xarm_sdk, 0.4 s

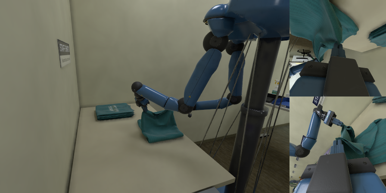R 396 19 169, 36 93 8, 71 -22 -67, 2. L 506 231 178, 11 -51 -85, 99 -5 16, 4. Base. Camera -173 1025 571, 63 -73 -27, -75 -66 3
right.set_servo_cartesian([395.8, 19.4, 168.6, -82.7, -47.9, -26.7])
right.set_gripper_position(22)
left.set_servo_cartesian([506.1, 230.5, 177.9, 169.6, 30.1, 81.7])
left.set_gripper_position(34)
base.move(0.0, 0.0, 0.0)

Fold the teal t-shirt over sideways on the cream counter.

right.set_servo_cartesian([421.5, 6.5, 139.6, -83.6, -38.5, -27.0])
right.set_gripper_position(0)
left.set_servo_cartesian([531.7, 216.5, 150.6, 176.7, 28.8, 92.7])
left.set_gripper_position(0)
base.move(0.1, -0.1, 0.0)
